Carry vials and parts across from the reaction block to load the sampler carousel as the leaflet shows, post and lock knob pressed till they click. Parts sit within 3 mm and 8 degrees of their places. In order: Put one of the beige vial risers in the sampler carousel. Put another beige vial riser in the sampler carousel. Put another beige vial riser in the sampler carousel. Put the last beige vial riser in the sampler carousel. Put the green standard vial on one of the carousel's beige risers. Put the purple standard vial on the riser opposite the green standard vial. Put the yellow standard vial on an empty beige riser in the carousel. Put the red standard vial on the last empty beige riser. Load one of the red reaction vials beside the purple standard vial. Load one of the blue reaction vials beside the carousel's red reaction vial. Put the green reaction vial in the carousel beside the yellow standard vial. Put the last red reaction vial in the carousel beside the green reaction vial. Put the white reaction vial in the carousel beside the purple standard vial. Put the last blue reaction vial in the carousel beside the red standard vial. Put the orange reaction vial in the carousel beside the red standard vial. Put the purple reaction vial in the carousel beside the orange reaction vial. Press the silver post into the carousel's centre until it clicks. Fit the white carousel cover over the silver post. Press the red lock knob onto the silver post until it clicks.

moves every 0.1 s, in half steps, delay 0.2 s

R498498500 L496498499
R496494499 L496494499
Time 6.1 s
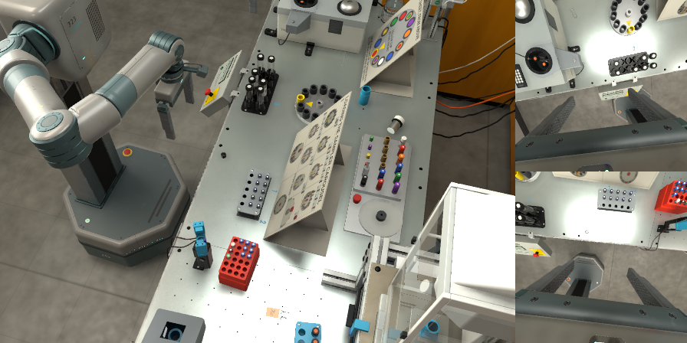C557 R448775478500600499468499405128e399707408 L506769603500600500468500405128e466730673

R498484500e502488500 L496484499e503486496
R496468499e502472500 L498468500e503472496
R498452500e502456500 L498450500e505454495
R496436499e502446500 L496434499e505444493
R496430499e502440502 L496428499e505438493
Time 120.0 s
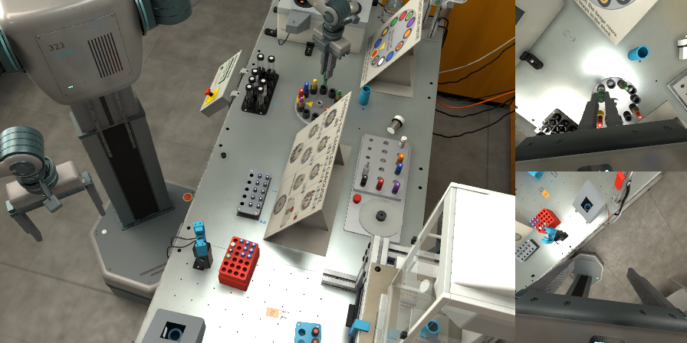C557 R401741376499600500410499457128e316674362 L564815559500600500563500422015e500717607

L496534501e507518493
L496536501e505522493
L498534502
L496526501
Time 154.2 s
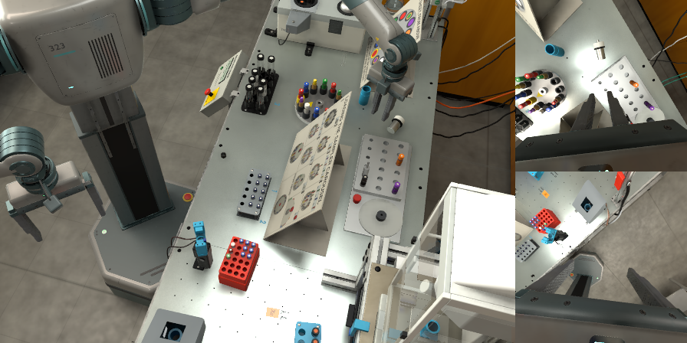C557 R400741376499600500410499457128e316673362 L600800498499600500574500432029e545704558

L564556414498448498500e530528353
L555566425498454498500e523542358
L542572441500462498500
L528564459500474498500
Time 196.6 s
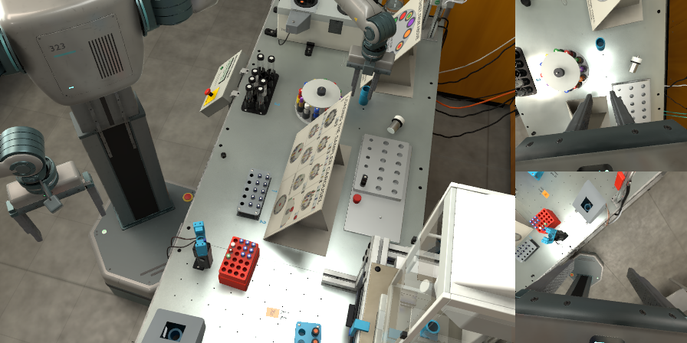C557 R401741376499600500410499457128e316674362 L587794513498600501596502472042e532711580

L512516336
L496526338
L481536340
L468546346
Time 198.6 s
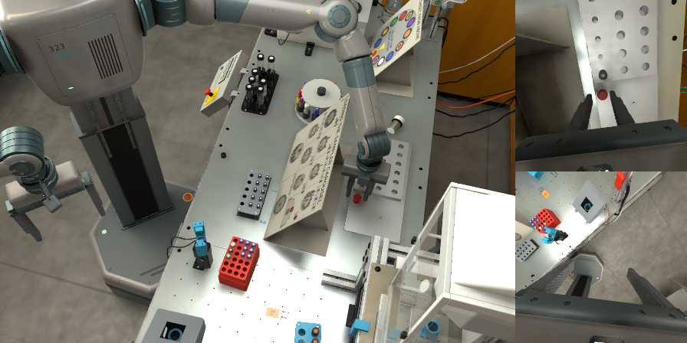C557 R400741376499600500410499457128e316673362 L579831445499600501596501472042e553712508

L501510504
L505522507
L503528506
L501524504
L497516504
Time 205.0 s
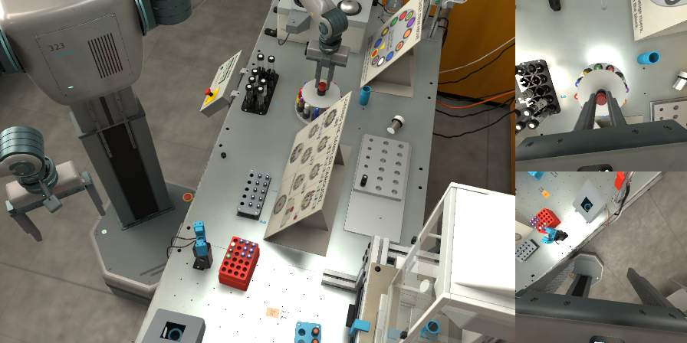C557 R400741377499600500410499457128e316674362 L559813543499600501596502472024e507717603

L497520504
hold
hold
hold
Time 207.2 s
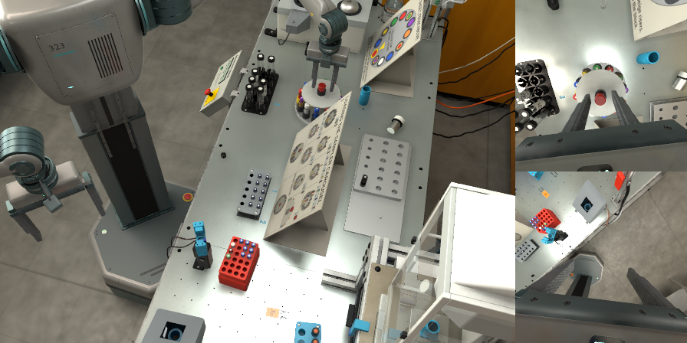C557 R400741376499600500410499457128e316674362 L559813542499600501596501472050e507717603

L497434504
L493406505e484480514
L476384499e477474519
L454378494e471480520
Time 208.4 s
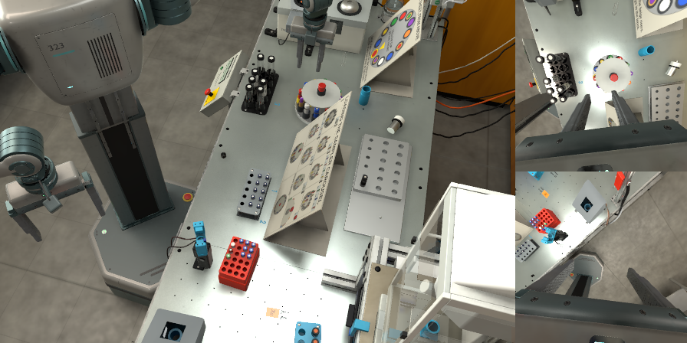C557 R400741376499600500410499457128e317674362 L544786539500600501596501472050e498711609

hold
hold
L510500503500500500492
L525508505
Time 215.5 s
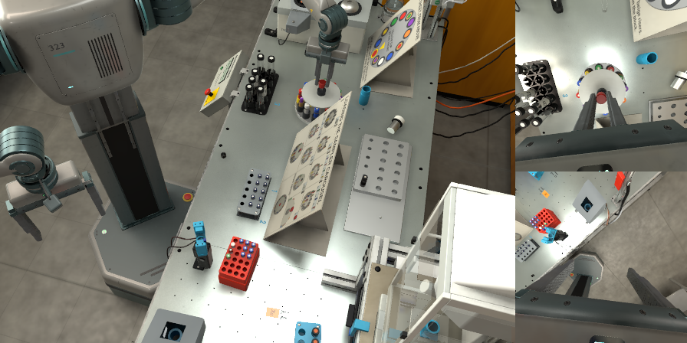C557 R400741377499600500410499457128e316674362 L558809543499600501596501472024e506716604

hold
hold
L498504502
L500512502
L500518502
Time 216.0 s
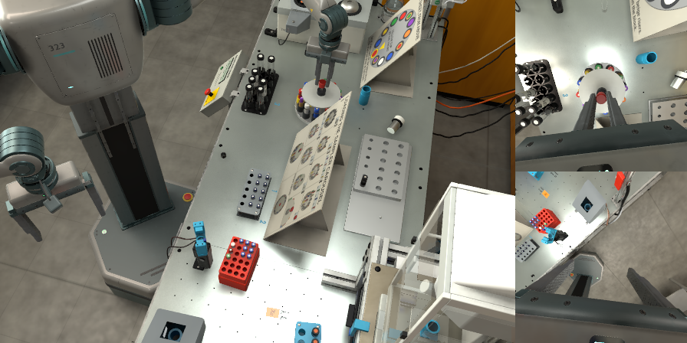C557 R400741376499600500410499457128e316674362 L558809543499600501596501472024e506716604

L502522500e505514495
L500522500e505514495
L500526502
L499524504
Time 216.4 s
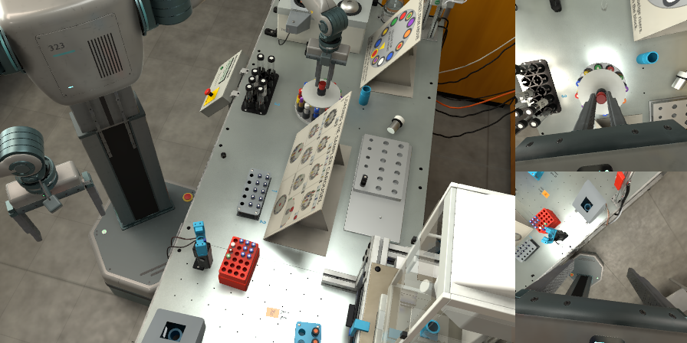C557 R400741376499600500410499457128e316674362 L559811542499600501596501472024e507716603

L499522504
L499524506
hold
hold
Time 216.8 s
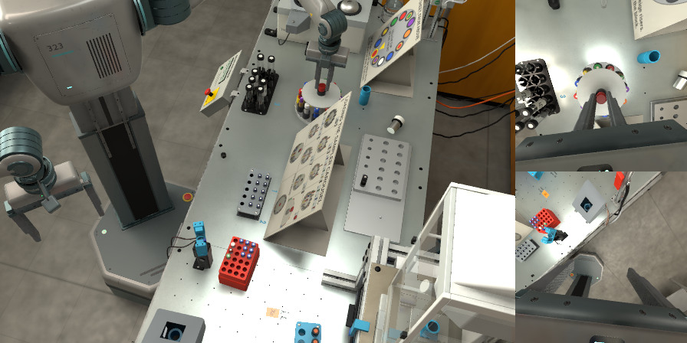C557 R400741376499600500410499457128e317673362 L558813542499600501596501472024e507717603

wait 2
L499516506
L499508506
L499502504
L497498504
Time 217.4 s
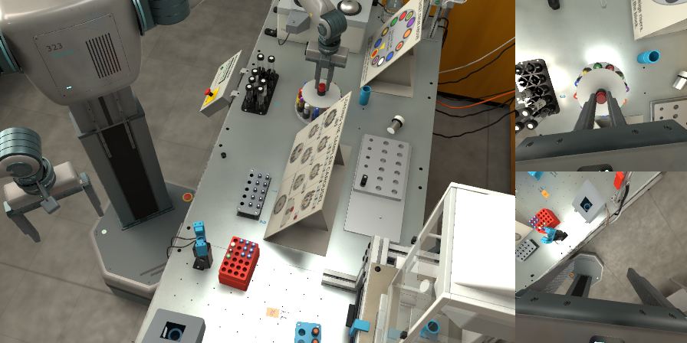C557 R400742376499600500410499457128e317674362 L558813542500600501596501472024e507717603

L497496504
hold
hold
hold
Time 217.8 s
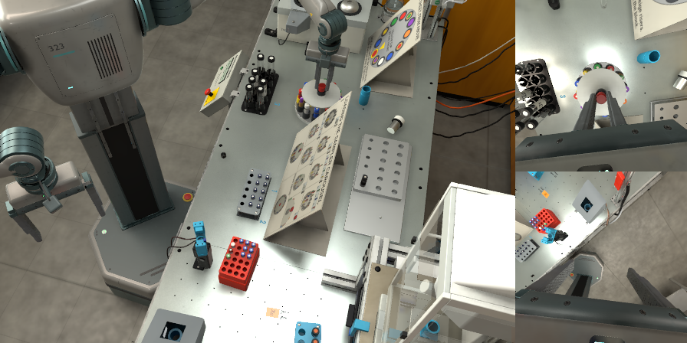C557 R400741376499600500410499457128e317674362 L558813542499600501596501472024e507717603

L497498504
L497500504500500500526
hold
hold
hold
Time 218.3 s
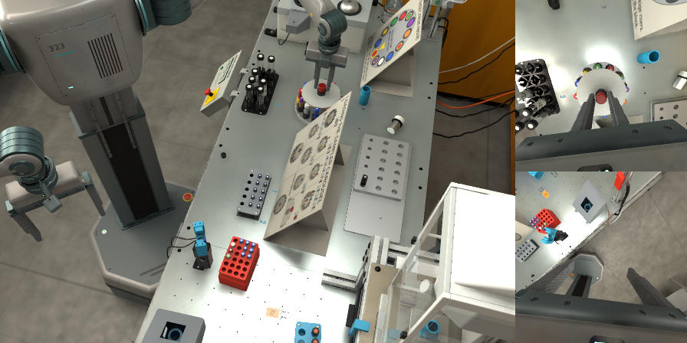C557 R400741376499600500410499457128e316674362 L558813542499600501596501472045e507717603

L496496499
L496482499
L496464499e495496503
L494434499e489492509
L488408496e486486510
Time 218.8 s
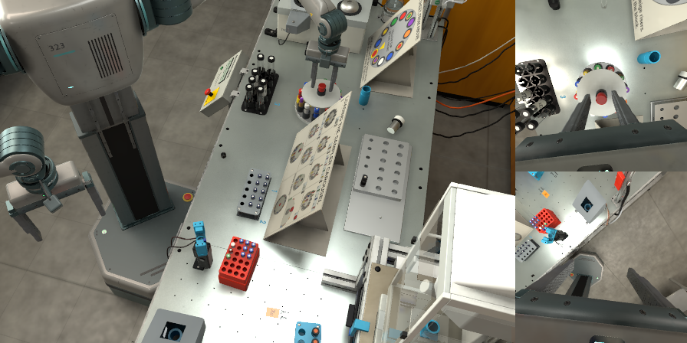C557 R400741376499600500410499457128e316674362 L558812542499600501596501472050e507716603

L473388492e482478514
L457384490e477474517
L437402485e473478519
L425428486e471484518
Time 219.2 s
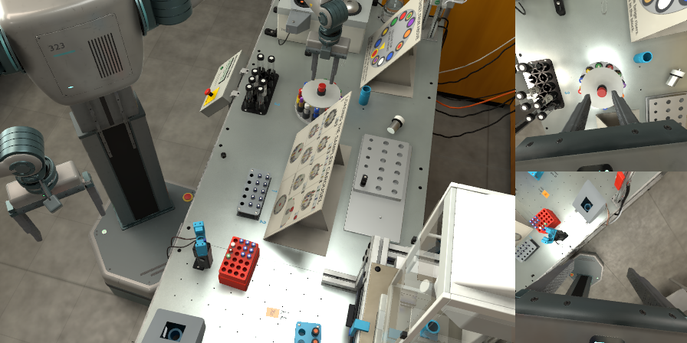C557 R400741377499600500410499457128e316674362 L557801542499600501596501472050e504715605

L427454486e474490517
L439474490e480496511
L460486495
hold
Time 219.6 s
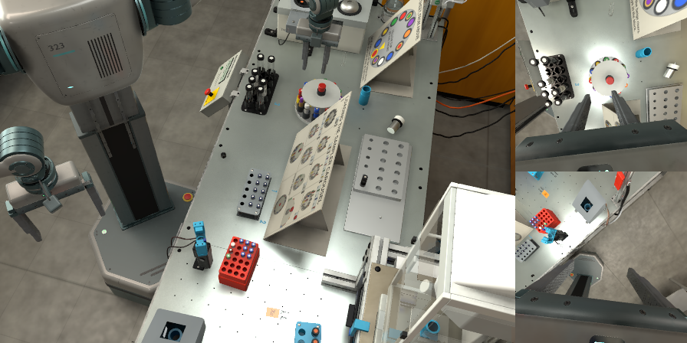C557 R400741376499600500410499457128e316674362 L548788539500600501596500472050e499712609

hold
L494498501
hold
hold
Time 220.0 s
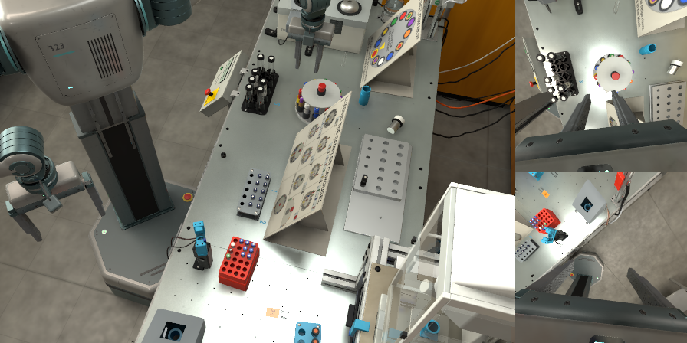C557 R400741376499600500410499457128e317674362 L543787539499600501596501472050e498711610

hold
hold
L496500499
hold
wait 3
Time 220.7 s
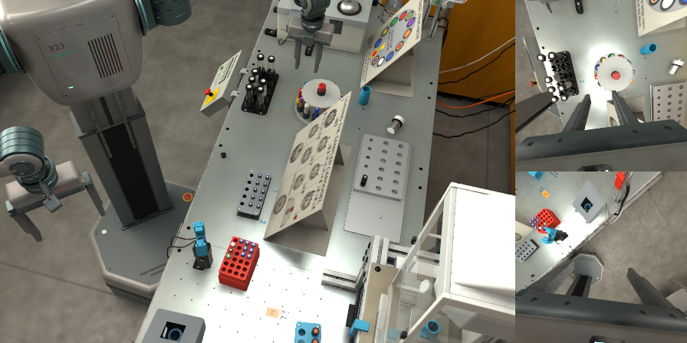C557 R400741376499600500410499457128e316674362 L543787539499600501596501472050e498711610

hold
hold
hold
hold
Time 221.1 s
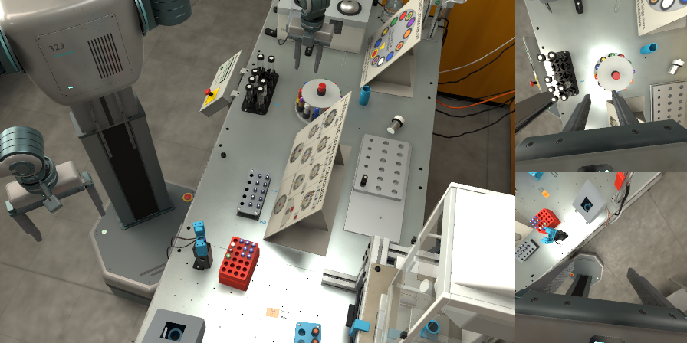C557 R400741376499600500410499457128e316674362 L543787538499600501596501472050e498712610

hold
hold
hold
hold
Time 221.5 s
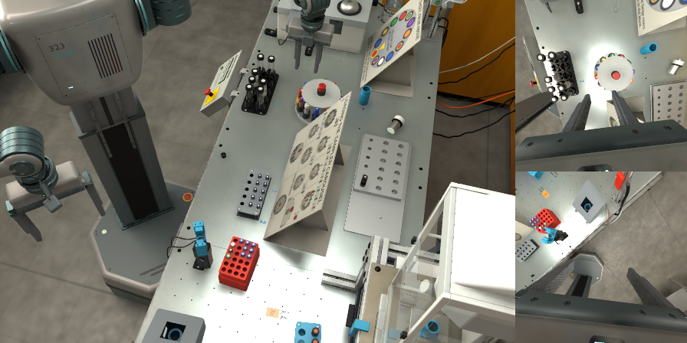C557 R400741376499600500410499457128e316674362 L543787538499600501596501472050e498712610

done
